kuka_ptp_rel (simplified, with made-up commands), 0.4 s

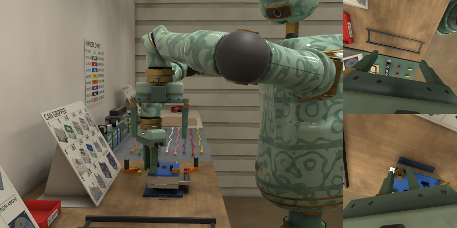R joints 105 -3 -117 76 -96 78 -161, 473 48 90, 0 1 -100, 54 -84 0, 32. L joints 106 56 -88 116 139 -119 13, 423 254 233, 1 1 -100, -100 -3 -1, 108. Torso joints 352. Base. Camera 324 1140 384, 8 -99 -12, -100 -8 0

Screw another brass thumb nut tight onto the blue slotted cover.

R: PTP_REL {A1 -0.04, A2 0.15, A3 -0.02, A4 0.16, A5 -0.04, A6 -0.12, A7 -0.33}
R: GRIP(0.2)
